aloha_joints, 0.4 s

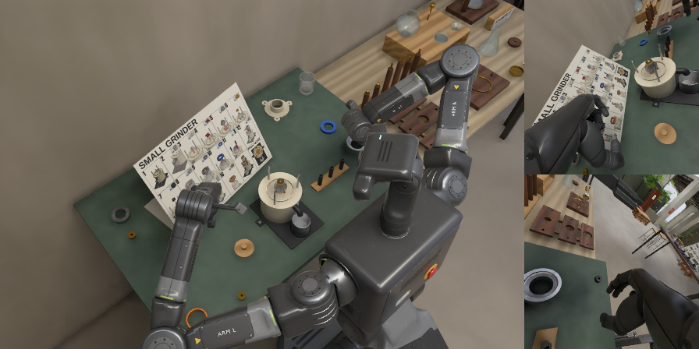R joints 136 51 -136 135 -73 100 11, 278 -309 912, 0 1 -100, -51 -86 -1, 38, tips 15 21 124, 24 73 125, 6 74 125, -10 40 66, -21 39 60. L joints 77 68 -48 124 92 -77 9, 409 222 1002, 0 0 -100, -70 71 0, 30, tips 16 -16 107, 16 -78 108, 6 -44 74, -10 -40 66, -21 -39 60. Torso joints 230. Base. Camera -160 529 2078, 44 -37 -82, -65 -76 -1
[1.340, 1.189, -0.843, 2.169, 1.601, -1.346, 0.165, 0.31, 0.016, -0.016, 0.107, 0.016, -0.078, 0.108, 0.006, -0.044, 0.074, -0.010, -0.040, 0.066, -0.021, -0.039, 0.060, 2.379, 0.886, -2.378, 2.358, -1.270, 1.748, 0.195, 0.39, 0.015, 0.021, 0.124, 0.024, 0.073, 0.125, 0.006, 0.074, 0.125, -0.010, 0.040, 0.066, -0.021, 0.039, 0.060, 0.230, 0.000, 0.000, 0.000]

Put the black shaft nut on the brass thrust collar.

[1.343, 1.188, -0.841, 2.169, 1.602, -1.350, 0.166, 0.32, 0.016, -0.016, 0.107, 0.016, -0.078, 0.108, 0.006, -0.044, 0.074, -0.010, -0.040, 0.066, -0.021, -0.039, 0.060, 2.296, 1.333, -2.408, 2.353, -1.566, 1.952, 0.100, 0.39, 0.015, 0.020, 0.124, 0.024, 0.074, 0.125, 0.006, 0.073, 0.125, -0.011, 0.040, 0.066, -0.021, 0.039, 0.060, 0.229, 0.000, 0.000, 0.000]
